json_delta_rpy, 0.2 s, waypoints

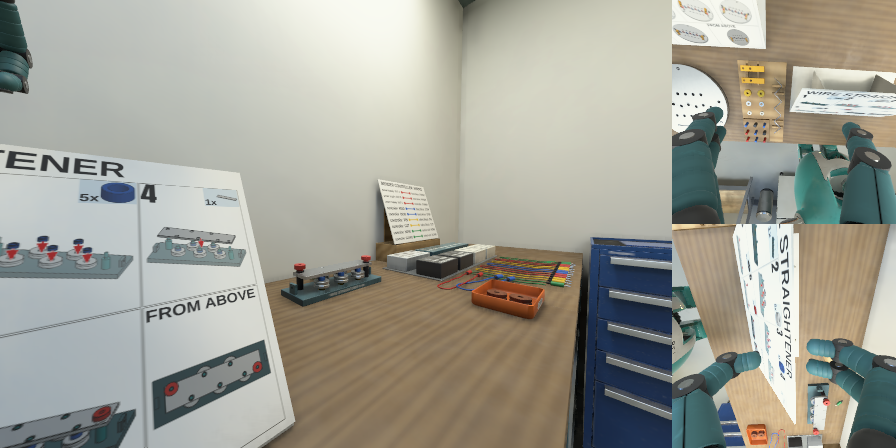R 496 39 314, 1 -1 -100, 100 0 1, 44, tips 0 -31 130, 12 30 130, -12 30 130. L 487 283 377, 0 0 -100, 0 -100 0, 126, tips 0 75 145, 12 -74 147, -12 -74 147. Base. Head -41 2. Camera 175 -60 204, 75 -66 -4, -66 -75 0

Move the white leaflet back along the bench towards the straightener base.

{"right": {"position": {"x": 0.2, "y": 0.1, "z": -0.3}, "thumb": {"thumb_x": 0.0, "thumb_y": 0.1, "thumb_z": 0.6}, "index": {"index_x": 0.0, "index_y": -0.1, "index_z": 0.1}, "middle": {"middle_x": 0.0, "middle_y": -0.1, "middle_z": 0.1}}, "left": {"position": {"x": 0.0, "y": 0.3, "z": -0.1}}, "base": {"forward": 0.0, "left": 0.3, "turn_left": 0.0}, "head": {"pan": 0.1, "tilt": 0.0}}
